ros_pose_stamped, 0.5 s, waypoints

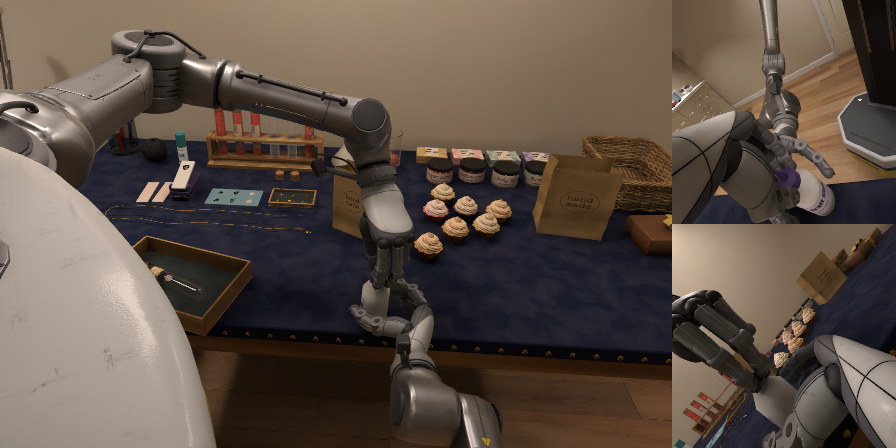R 567 211 56, 3 100 -9, 100 -3 0, 72, tips 11 7 134, 25 94 135, 7 95 135, -12 95 131. L 564 206 108, -3 -5 -100, 35 93 -6, 17, tips 15 -29 134, 26 -62 135, 7 -62 135, -11 -47 60. Camera 78 -228 631, 56 62 -55, 75 -66 2
right_pose: {position: {x: 0.5668, y: 0.2110, z: 0.0561}, orientation: {x: -0.531, y: -0.511, z: -0.485, w: 0.471}}
right_gripper: {position: 0.0718}
right_thumb: {thumb_x: 0.0114, thumb_y: 0.0067, thumb_z: 0.1335}
right_index: {index_x: 0.0250, index_y: 0.0945, index_z: 0.1353}
right_middle: {middle_x: 0.0068, middle_y: 0.0948, middle_z: 0.1352}
right_ring: {ring_x: -0.0115, ring_y: 0.0953, ring_z: 0.1309}
left_pose: {position: {x: 0.5643, y: 0.2065, z: 0.1081}, orientation: {x: -0.179, y: -0.983, z: 0.027, w: 0.009}}
left_gripper: {position: 0.0175}
left_thumb: {thumb_x: 0.0150, thumb_y: -0.0286, thumb_z: 0.1336}
left_index: {index_x: 0.0259, index_y: -0.0624, index_z: 0.1354}
left_middle: {middle_x: 0.0073, middle_y: -0.0622, middle_z: 0.1355}
left_ring: {ring_x: -0.0108, ring_y: -0.0466, ring_z: 0.0603}

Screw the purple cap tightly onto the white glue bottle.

right_pose: {position: {x: 0.5669, y: 0.2109, z: 0.0561}, orientation: {x: -0.530, y: -0.511, z: -0.486, w: 0.470}}
right_gripper: {position: 0.0719}
right_thumb: {thumb_x: 0.0117, thumb_y: 0.0067, thumb_z: 0.1336}
right_index: {index_x: 0.0250, index_y: 0.0947, index_z: 0.1353}
right_middle: {middle_x: 0.0068, middle_y: 0.0950, middle_z: 0.1352}
right_ring: {ring_x: -0.0116, ring_y: 0.0955, ring_z: 0.1309}
left_pose: {position: {x: 0.5650, y: 0.2078, z: 0.1112}, orientation: {x: -0.154, y: -0.988, z: 0.025, w: 0.003}}
left_gripper: {position: 0.0031}
left_thumb: {thumb_x: 0.0110, thumb_y: -0.0496, thumb_z: 0.1276}
left_index: {index_x: 0.0229, index_y: -0.0494, index_z: 0.1304}
left_middle: {middle_x: 0.0063, middle_y: -0.0527, middle_z: 0.1315}
left_ring: {ring_x: -0.0108, ring_y: -0.0467, ring_z: 0.0603}
